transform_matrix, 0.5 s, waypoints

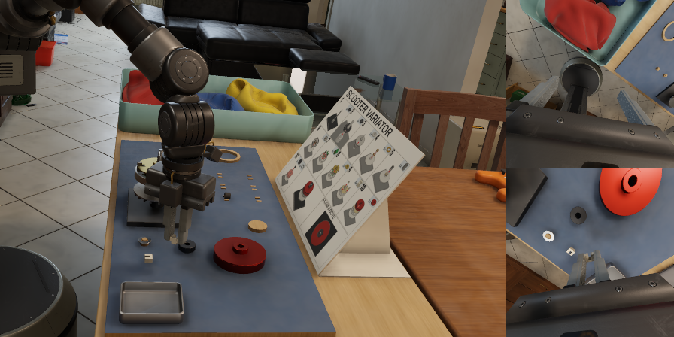R 229 -774 85, 1 0 -100, 61 -79 0, 15. L 386 -28 324, 0 0 -100, 0 -100 0, 110. Base. Camera -190 -1580 623, 52 75 -40, 85 -52 13
right matrix: 0.794 0.608 0.006 0.229 0.608 -0.794 0.004 -0.774 0.007 0.000 -1.000 0.085; gripper: 0.015
left matrix: 1.000 0.000 -0.002 0.386 0.000 -1.000 0.003 -0.028 -0.002 -0.003 -1.000 0.324; gripper: 0.110
base: 0.000 0.000 0.000

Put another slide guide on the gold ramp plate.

right matrix: 0.789 0.614 0.006 0.273 0.614 -0.789 0.004 -0.653 0.007 0.001 -1.000 0.192; gripper: 0.013
left matrix: 1.000 0.000 -0.001 0.386 0.000 -1.000 0.002 -0.028 -0.001 -0.002 -1.000 0.324
